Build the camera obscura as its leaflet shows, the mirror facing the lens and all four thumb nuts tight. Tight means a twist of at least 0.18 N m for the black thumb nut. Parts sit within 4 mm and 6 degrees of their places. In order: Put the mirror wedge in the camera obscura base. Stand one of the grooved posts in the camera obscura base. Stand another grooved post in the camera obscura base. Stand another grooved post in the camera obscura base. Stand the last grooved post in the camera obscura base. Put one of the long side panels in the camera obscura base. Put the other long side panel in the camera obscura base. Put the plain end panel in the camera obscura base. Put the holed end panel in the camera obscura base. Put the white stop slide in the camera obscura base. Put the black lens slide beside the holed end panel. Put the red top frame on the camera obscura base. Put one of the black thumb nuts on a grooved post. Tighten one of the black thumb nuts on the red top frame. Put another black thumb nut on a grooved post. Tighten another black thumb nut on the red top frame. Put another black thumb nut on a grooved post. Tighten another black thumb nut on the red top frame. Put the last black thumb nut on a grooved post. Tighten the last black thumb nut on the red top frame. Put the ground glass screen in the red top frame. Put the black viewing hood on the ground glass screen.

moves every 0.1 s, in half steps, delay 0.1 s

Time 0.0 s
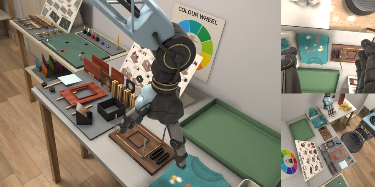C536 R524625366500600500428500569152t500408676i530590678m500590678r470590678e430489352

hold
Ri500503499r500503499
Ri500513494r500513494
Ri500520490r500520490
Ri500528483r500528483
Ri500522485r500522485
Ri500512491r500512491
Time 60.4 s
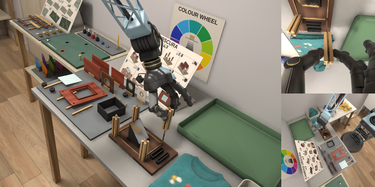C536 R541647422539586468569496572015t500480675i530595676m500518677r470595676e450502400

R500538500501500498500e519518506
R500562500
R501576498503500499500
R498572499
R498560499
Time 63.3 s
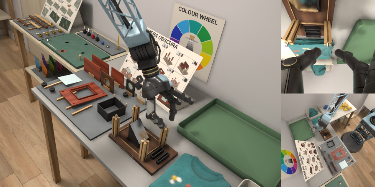C536 R541655422539587469569494572034t500470676i530619662m500527678r470625657e453506401

Rt500491504i500499501m500509503r500495504
Rt500470507i500491507m500527506r500486511
Rt500450504i500482512m500549503r500479515
Rt500447497i500474514m500551497r500474515
Rt500463494i500479511m500533495r500478512
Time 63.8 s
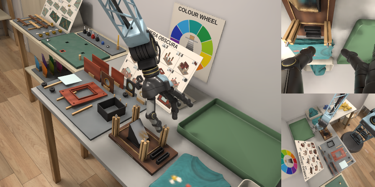C536 R541655422539587469569494572084t500446683i530612667m500553684r470613667e453506401

Rt500479493m500519495r500486506
Rt500489496
Rt500494498
R499498502t500499499i500497500m500499499r500498500
R493490512t500505500i500494500m500495500r500495500
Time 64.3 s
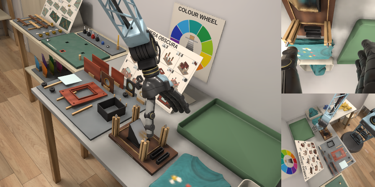C536 R541655422539587469569494572152t500407676i530591678m500590678r470590678e453506401

R482482527502500501500t500509500i500491500m500492500r500492500
R463482552503500503500t500510500i500491500m500490500r500490500
R447486573505500504500t500510500i500490500m500490500r500490500
R436488588505500504500t500508499i500490499m500489499r500490499e479490524
R431488597507500505500t500507499i500490499m500490499r500490499e482490523
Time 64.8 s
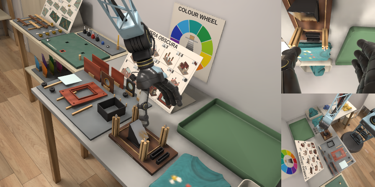C536 R533651433538588471569494572136t500419677i530578679m500578679r470578678e449503404

R430490594508500508500t500506499i500490500m500489500r500490500e483492525
R430494592508500508500t500507499i500490500m500490500r500489500e485494526
R429496589508500508500t500508499i500489500m500489500r500489500e485498524
R427496591508500508500t500508500i500489500m500489500r500488500e487498525
R429498591508500508500t500509500i500489500m500488500r500489500e490502528
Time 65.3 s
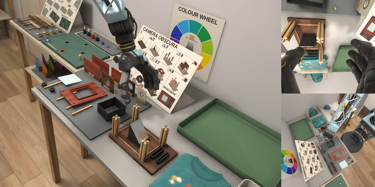C536 R514649458534591477569493572109t500429676i530562678m500562678r470562678e444501411

R430502594508500508500t500509500i500488500m500488500r500489500e492506529
R431504595509498508500t500510500i500488500m500488500r500488500e493508532
R431502595509500508500t500510500i500488500m500488500r500488500e493508532
R430502594508500508500t500511500i500488500m500489500r500488500e496512535
R430506592508500506500t500510500i500488500m500488500r500488500e496514535
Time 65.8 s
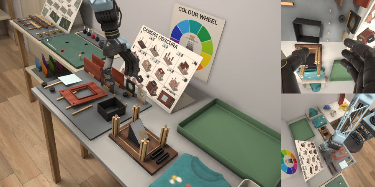C536 R494649484527595484569492571080t500441676i530545678m500544678r470544678e441502420

R431506595510500507500t500510500i500488500m500488500r500488500
R431508597509500508500t500511500i500488500m500488500r500488500
R430508598508498508500t500512500i500488500m500488500r500489500
R429508596508498506500t500512500i500489500m500490500r500489500e493524547
R430510594508500506500t500512500i500495500m500495500r500495500e496526546
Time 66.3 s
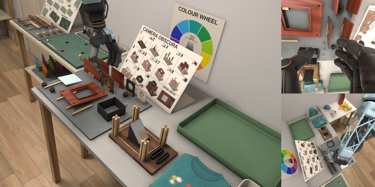C536 R473652512521597491570491571044t500458676i530525678m500525678r470525678e439508435

R433514591508500506500t500512500i500496500m500496500r500496500e494528550
R436520584t500512500m500498500r500498500e491530551
R438522574506500502500t500512500
R455524555t500506498i500495499m500496499r500496499
R474524535t500501500i500499500m500499500r500499500
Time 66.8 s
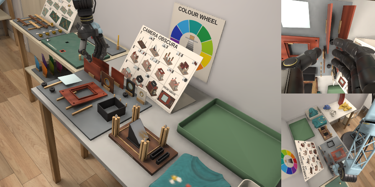C536 R455656535517598496570490571022t500475676i530520678m500520678r470520678e436516448

R490514518t500502500m500501500
Rt500504500i500499500m500499500r500499500
Rt500512496i500494498m500494498r500495498
R501500498t500501500i500501500m500501500r500501500
R500502500t500499501r500502501
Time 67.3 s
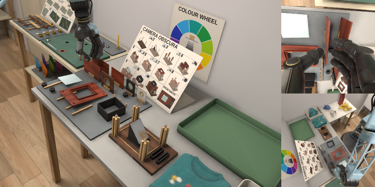C536 R453659538517598497570490570015t500479675i530517678m500517677r470517677e436518450

R502512501
R504524500
R503536499501498503500
R500540500
R501536498500500500500
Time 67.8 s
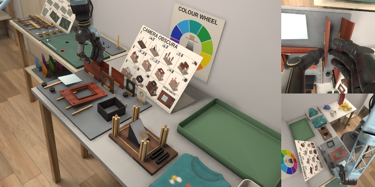C536 R454665538516599497570490571018t500479676i530519678m500520678r470519678e437522453

R500526500
R500512500
hold
hold
hold
